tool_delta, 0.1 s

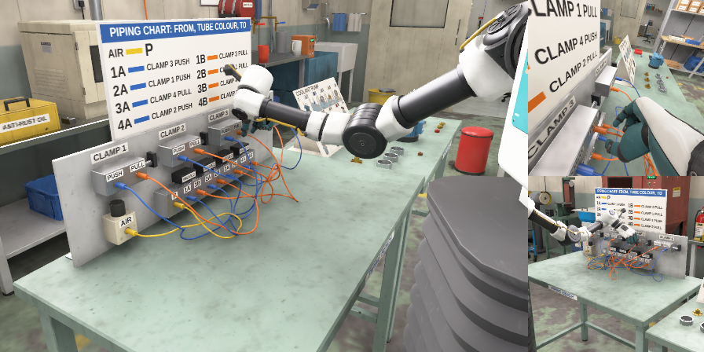R -42 341 1177, -37 89 27, 58 0 81, 14, tips 15 27 124, 15 67 125, 6 43 74, -10 40 66, -21 39 59. Base. Camera 528, 0 38 92, 100 -1 0

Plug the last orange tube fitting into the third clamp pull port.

R492502481500500500499t500500500i499500500m500500500r500500500l500500501 B500500500
